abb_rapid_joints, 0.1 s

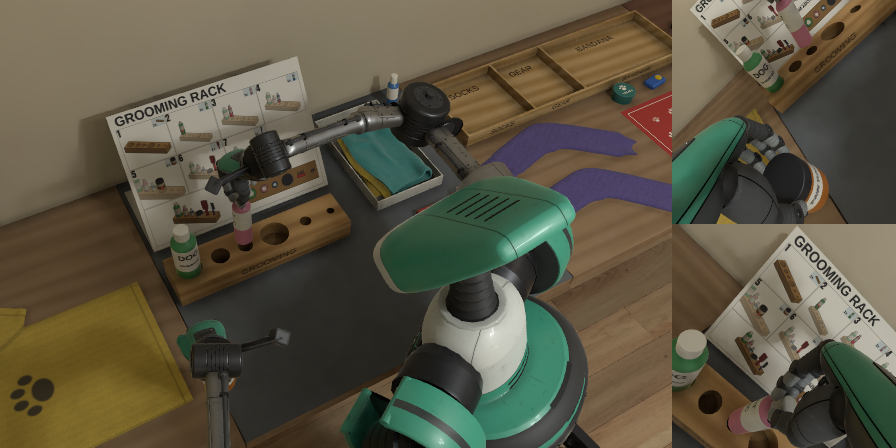R joints 112 34 -82 101 62 -101 84, 573 -104 205, 0 -1 -100, 92 -40 0, 9, tips 15 34 124, 21 55 125, 4 62 126, -13 53 122, -28 55 110. L joints 135 80 -113 135 90 -57 18, 430 178 138, 0 0 -100, -77 63 0, 50, tips 16 -17 124, 21 -81 125, 4 -82 125, -13 -74 122, -28 -77 110. Torso joints 173. Base. Camera -15 642 1272, 29 -57 -77, -88 -48 3
T_ROB_R: MoveAbsJ [111.6,34.2,-81.7,101.0,62.3,-100.7,83.9], vmax, fine, tool0;
T_ROB_R: g_MoveTo 9.3;
T_ROB_R: Set_thumb [15.4,34.3,124.1];
T_ROB_R: Set_index [21.0,55.1,124.8];
T_ROB_R: Set_middle [3.9,62.2,126.2];
T_ROB_R: Set_ring [-12.8,52.7,121.9];
T_ROB_R: Set_little [-28.0,54.8,109.7];
T_ROB_L: MoveAbsJ [134.9,80.2,-113.3,135.1,89.5,-56.8,17.7], vmax, fine, tool0;
T_ROB_L: g_MoveTo 49.5;
T_ROB_L: Set_thumb [16.0,-17.1,124.2];
T_ROB_L: Set_index [20.9,-81.0,125.4];
T_ROB_L: Set_middle [4.2,-82.3,125.2];
T_ROB_L: Set_ring [-13.0,-74.4,121.5];
T_ROB_L: Set_little [-28.0,-76.9,109.5];
Set_torso [172.9];
Set_base [0.0,0.0,0.0];

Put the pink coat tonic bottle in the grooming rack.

T_ROB_R: MoveAbsJ [111.7,27.0,-83.5,94.2,59.7,-102.1,85.8], vmax, fine, tool0;
T_ROB_R: g_MoveTo 0.0;
T_ROB_R: Set_thumb [14.8,53.7,117.0];
T_ROB_R: Set_index [20.3,49.0,122.6];
T_ROB_R: Set_middle [5.2,46.3,118.5];
T_ROB_R: Set_ring [-12.8,52.6,122.0];
T_ROB_R: Set_little [-27.9,55.4,109.7];
T_ROB_L: g_MoveTo 34.8;
T_ROB_L: Set_thumb [18.0,-42.1,118.2];
T_ROB_L: Set_index [19.3,-66.0,123.4];
T_ROB_L: Set_middle [4.2,-72.8,123.4];
T_ROB_L: Set_ring [-12.9,-73.5,121.3];
T_ROB_L: Set_little [-27.9,-76.8,109.5];
